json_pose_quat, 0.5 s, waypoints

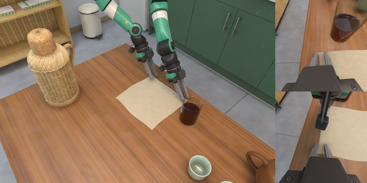R 83 206 15, 28 47 -83, 86 -51 1, 21. L 190 374 15, 33 50 -80, 84 -54 1, 21. Base. Camera 831 309 709, -66 -16 -73, -25 97 1
{"right": {"position": [0.083, 0.206, 0.015], "rotation": [0.140, -0.831, -0.476, -0.251], "gripper": 0.021}, "left": {"position": [0.190, 0.374, 0.015], "rotation": [0.148, -0.830, -0.458, -0.281], "gripper": 0.021}, "base": [0.000, 0.000, 0.000]}

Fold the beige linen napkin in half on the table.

{"right": {"position": [0.092, 0.197, 0.014], "rotation": [0.143, -0.832, -0.476, -0.246], "gripper": 0.007}, "left": {"position": [0.198, 0.367, 0.014], "rotation": [0.150, -0.832, -0.457, -0.277], "gripper": 0.007}}
